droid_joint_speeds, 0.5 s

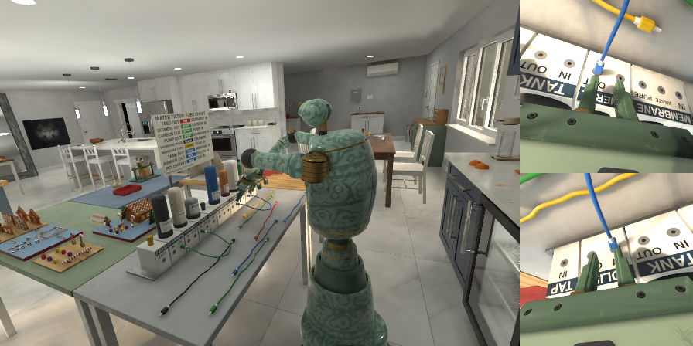R joints 110 32 -128 95 -132 58 -111, 603 -212 97, 48 -6 -88, 12 99 0, 24. L joints 105 -7 -124 68 -122 67 -106, 603 -41 105, 50 5 -87, -11 99 -1, 24. Torso joints 313. Base. Camera -144 1162 654, 42 -86 -27, -91 -42 -8

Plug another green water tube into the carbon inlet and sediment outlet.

[0.18, 0.09, -0.05, 0.18, -0.06, 0.47, 0.45, 0.78, 0.20, 0.11, -0.04, 0.30, 0.00, 0.40, 0.55, 0.78, 0.000, 0.000, 0.000, 0.000]
